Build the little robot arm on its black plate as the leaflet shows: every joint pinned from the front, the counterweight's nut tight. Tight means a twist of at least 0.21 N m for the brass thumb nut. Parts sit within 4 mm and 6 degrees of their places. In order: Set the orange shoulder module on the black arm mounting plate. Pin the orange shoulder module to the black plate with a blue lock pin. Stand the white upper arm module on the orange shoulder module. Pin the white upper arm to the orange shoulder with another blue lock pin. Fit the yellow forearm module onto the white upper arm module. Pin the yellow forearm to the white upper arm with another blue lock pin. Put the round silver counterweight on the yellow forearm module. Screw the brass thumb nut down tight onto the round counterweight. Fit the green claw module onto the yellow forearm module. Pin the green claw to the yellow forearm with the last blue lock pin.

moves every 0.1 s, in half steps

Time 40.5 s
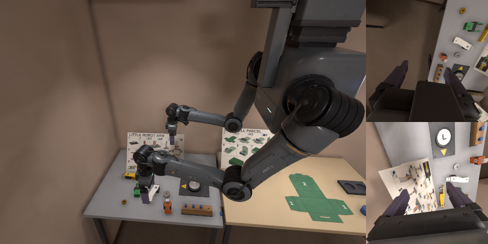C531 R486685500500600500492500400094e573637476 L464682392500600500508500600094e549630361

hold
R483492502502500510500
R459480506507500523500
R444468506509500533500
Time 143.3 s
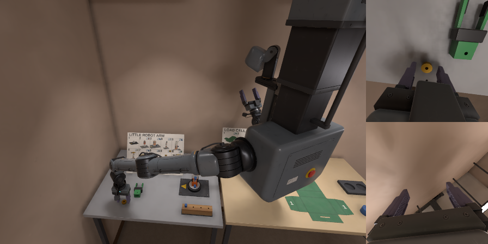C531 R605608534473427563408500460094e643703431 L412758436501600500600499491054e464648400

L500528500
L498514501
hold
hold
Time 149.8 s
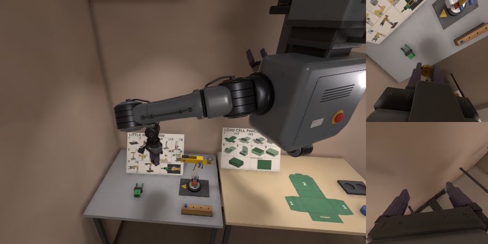C531 R605548534473427562408500460094e643643431 L466688448499600500563500422029e458580386

L618474528500564500500
L618476528499564498500e509500552
L618478528499564498500
L616478529500562500500
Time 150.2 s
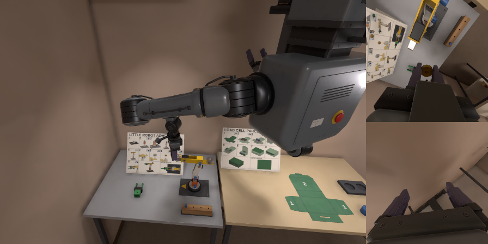C531 R605548534473427562408500460094e642643431 L493682454499600500517500402029e460581397

L617480526500560500500
L618482528500558500500
L619486530500554500500e545496600
R500500500 L618494528498548501500e553488606
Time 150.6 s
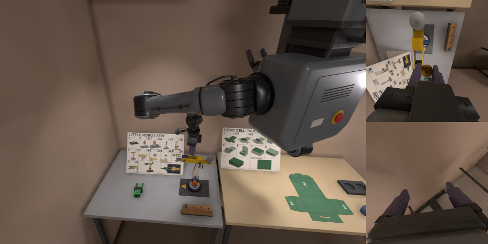C531 R605548534473427563408500460094e642643430 L519678460499600501473501404029e468582415

L609502527498544501500e563488603
L597516522499536498500e562498583
L578530519499526498500e554514557
L546542512500516500500e541526531
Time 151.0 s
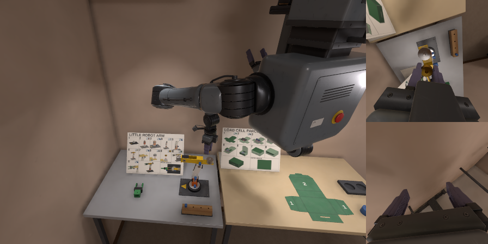C531 R605548534473427562408500460094e642643431 L541682465499600500447499415029e482583434

L518546503502508499500
L503530500502504499500
hold
hold
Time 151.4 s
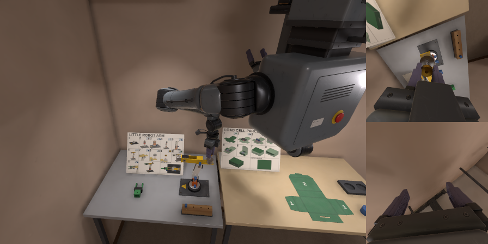C531 R605548534473427563408500460094e643643430 L543689465499600501443500418029e485586435

hold
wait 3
L500502500
L502506499500500503500
L503508497501500504500
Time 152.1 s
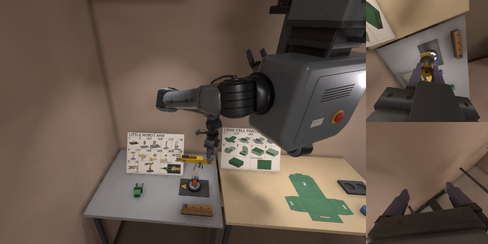C531 R605548534473427563408500460094e643643430 L543689465498600501444500417029e486587435

L505510496501500504500
L503510497
L502510499
L500510500
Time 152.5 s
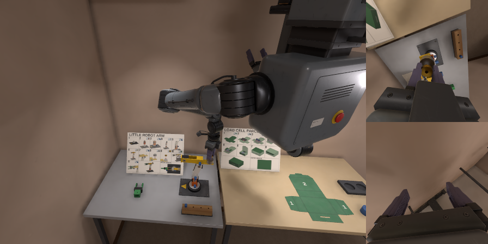C531 R605548534473427563408500460094e643643430 L544691465496600501444499417029e487588436

L500512500
L498512501
L498508501
L500504500
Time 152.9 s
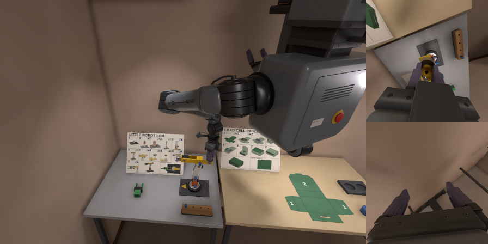C531 R605548534473427563408500460094e643643430 L544694465496600501444499417029e488589436

hold
hold
hold
hold
L497502500497542500500
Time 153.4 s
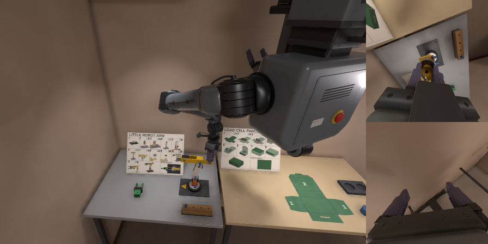C531 R605548534473427563408500460094e643643430 L544694465497600501440498420028e488590436

L497502500497586500500
L500500500497602500500e510470522
L500500500496604501500
L500500500497602500500
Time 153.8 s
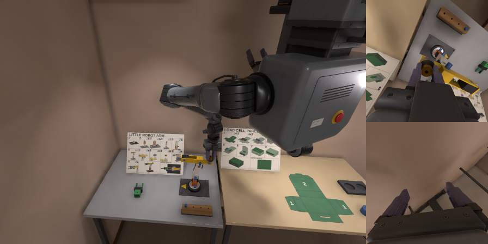C531 R605548534473427563408500460094e643643430 L544694465496600500401496485028e490584440

L500500500497602500500
L500500500497604500500e516466523
L501500502497604500500
L500500500497602500500e506488508
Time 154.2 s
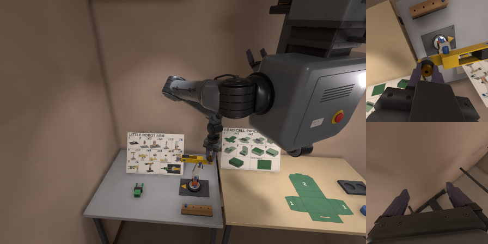C531 R605548534473427562408500460094e643643431 L544694465497600500421497561028e493577445

L500500500497602503500e501498502
L500500500497602503500e501500502
L500500503497602500500e500500500
L498500501497602500500e499502498
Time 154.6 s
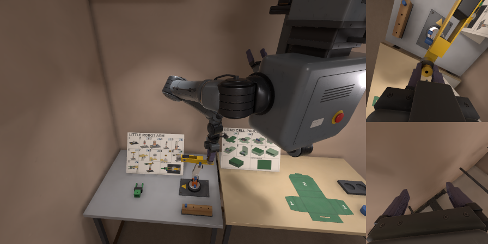C531 R605548534473427563408500460094e643643431 L543694465497600501487499599028e493577445

L500500500497602500500e497504497
L500500500496602501500
L500500500496596501510
L500500500498560501500
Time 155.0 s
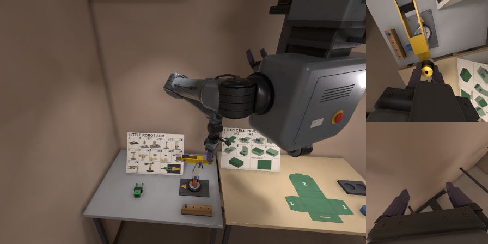C531 R605548534473427562408500460094e642643431 L544694465496600500556502583028e494574446

L500500500500520500500
hold
L500500500500492500500
L500500500503452500500
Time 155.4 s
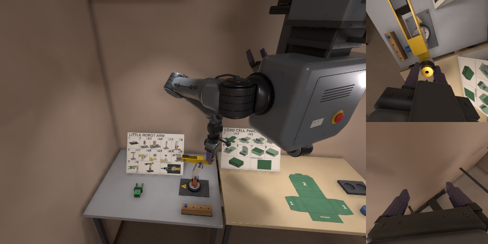C531 R605548534473427562408500460094e642643431 L544694465496600500557502582038e495574447

L500500500504408499500
L500502500504390499500
L500502500504386499500
L500500500504386499500
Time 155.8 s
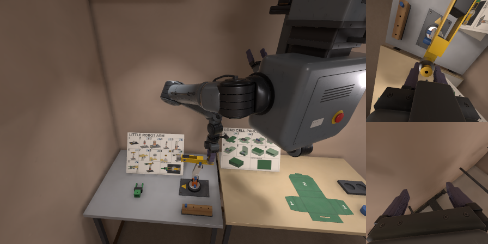C531 R605548534473427563408500460094e643643431 L544694465497600501472498596038e491581442

L500500500504386499500
L500500500504388499500
L500500500504388499500
L500500500504388499500
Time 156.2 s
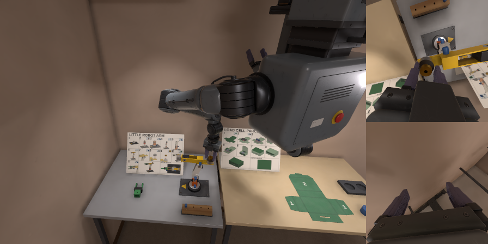C531 R605548534473427562408500460094e643643431 L544694465497600501408497540038e488589437

L500500500503386500500
L500500500503386500500
L500500500504388499500
L499502498504388499500e499522483
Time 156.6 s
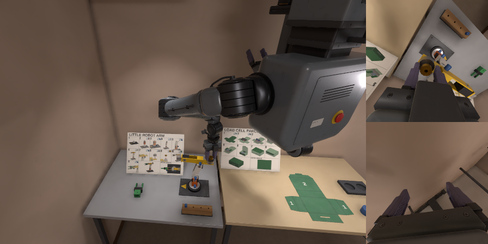C531 R605548534473427562408500460094e643643431 L544694465497600501411497455038e487596432

L500502500504386499500
L501500502503386500500e502510496
L500500500503388500500e503504500
L500498500506388501500e500496503
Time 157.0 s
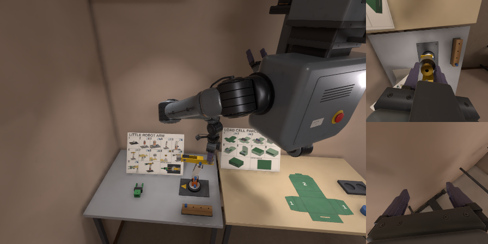C531 R605548534473427562408500460094e643643431 L543694465496600501477500403038e487598430

L499500498504386499500e500500500
L500500500504386499500e501498502
L500500500504386499500
L501500502504388499500e501500502
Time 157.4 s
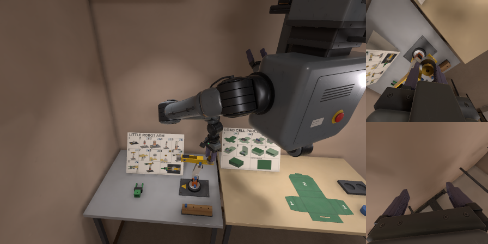C531 R605548534473427562408500460094e643643430 L543694465496600501560503420038e487599429

L500502497502388499500e500500503
L500498503504386499500e500496503
L500500500504386499500
L500500500504388499500e501516489
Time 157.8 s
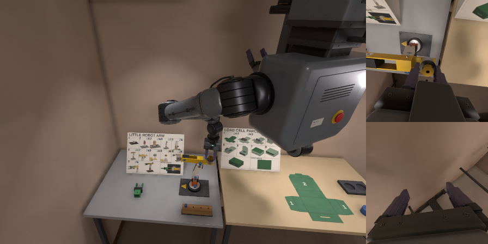C531 R605548534473427562408500460094e643643431 L543694465496600501600504495038e487599429

L500502497503396500482
L500500500502434499500
hold
hold
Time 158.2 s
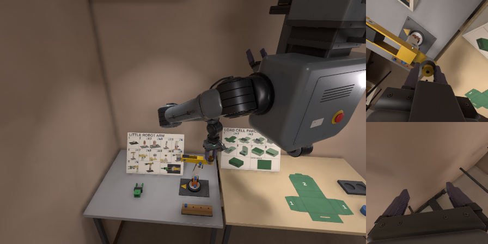C531 R605548534473427562408500460094e643643431 L543694465497600500594503534037e487602427

L500500500
hold
hold
hold
L500500500498548501492
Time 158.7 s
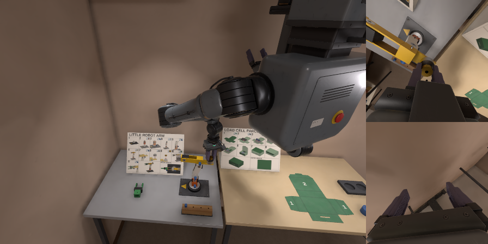C531 R605548534473427562408500460094e643643431 L544694465497600500596503529028e487602427

L500500500497596503500e498476517
L498500501496612501500
L498500501497612500500
L500500500497612500500e498470520
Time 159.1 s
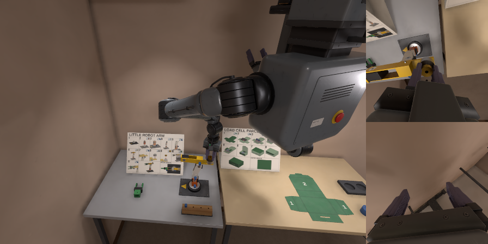C531 R605548534473427563408500460094e643643430 L543694465497600500585503447028e487597431

L500500500496614501500
L500500500497614503500
L500500500498614501500
L498500501497614500500e505466522
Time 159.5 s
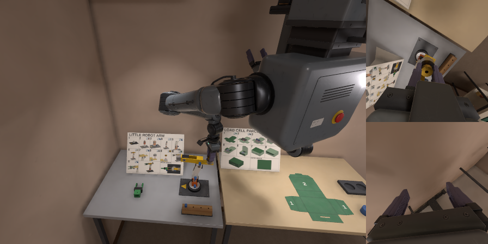C531 R605548534473427563408500460094e643643431 L544694465496600501513501401028e488591435

L498500501496612501500
L498500501497612500500
L501500502497614500500
L500500500497614500500e515466524
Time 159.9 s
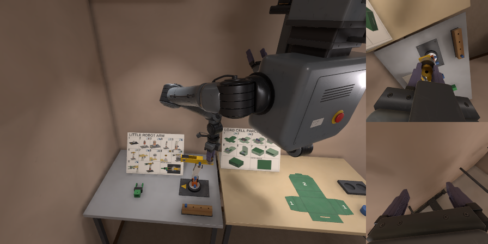C531 R605548534473427563408500460094e643643430 L544694465496600500432498427028e490584440

L501500502497614500500
L498500501497612500500
L500500500497612500500e509484511
L500500500497614500500e503496503
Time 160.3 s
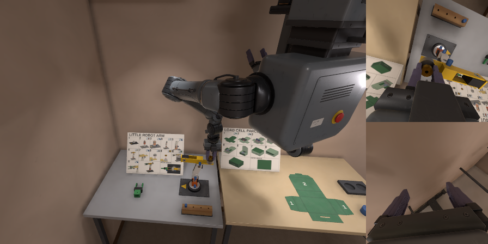C531 R605548534473427563408500460094e643643431 L544694465497600500400497505028e493577444

L500500500497614500500e501498502
L500500500497614500500e499502498
L501502502496614501500e497506497
L500502500496612501500e505498503
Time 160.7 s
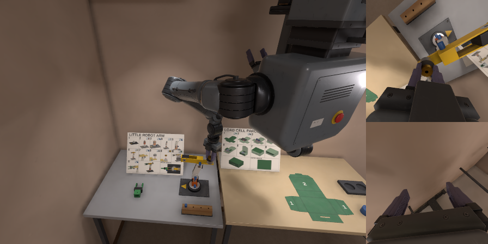C531 R605548534473427562408500460094e642643431 L544694465496600500440497580028e493578444

L500500500497612500500e500498500
L500500500497614500500e497504497
L500500500496614501500e501498502
L500500500496614501500
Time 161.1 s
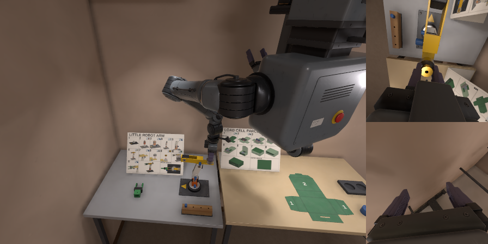C531 R605548534473427562408500460094e643643431 L544695465496600501523500597028e493577445

L500500500496604501510
L500500500497564500500
L500500500500522500500
hold
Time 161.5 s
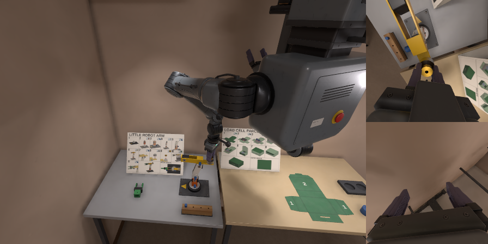C531 R605548534473427563408500460094e643643430 L544695465497600501559501581032e495573447

hold
hold
L500500500500492500500
L500500500500452500500
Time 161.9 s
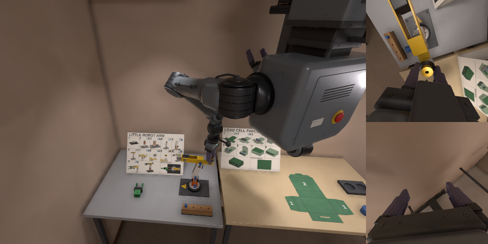C531 R605548534473427563408500460094e643643430 L544694465496600501552501585038e495573447

L500500500503408500500
L500500500504390499500
L500500500504388499500
L497500500504388499500
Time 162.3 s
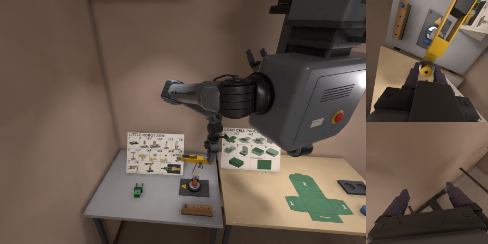C531 R605548534473427562408500460094e643643430 L544694465497600501472498596038e491580442

L500502500504388499500
L500502500504386499500
L500500500504386499500
L499500498503388500500
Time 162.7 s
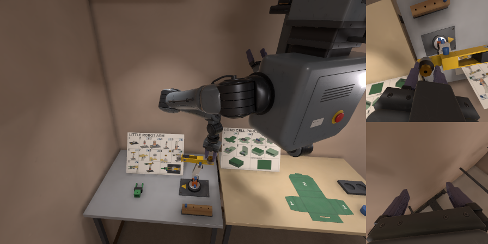C531 R605548534473427563408500460094e643643430 L543695465497600501408497540038e488588437

L500500500503388500500e499526486
L501500502504386499500
L500500500504386499500
L499500498503388500500
